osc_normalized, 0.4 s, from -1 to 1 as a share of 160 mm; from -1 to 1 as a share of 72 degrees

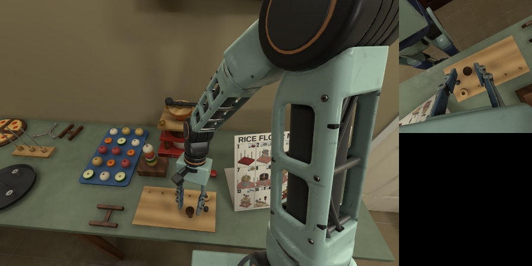R 243 190 106, -34 8 -94, 22 98 0, 52. Base. Head 4 46. Camera 0 141 706, 69 5 -72, 7 -100 0

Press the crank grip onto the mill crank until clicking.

[0.020, 0.007, -0.119, -0.003, -0.004, 0.000, 0.25, 0.000, 0.000, 0.000, 0.000, 0.000]
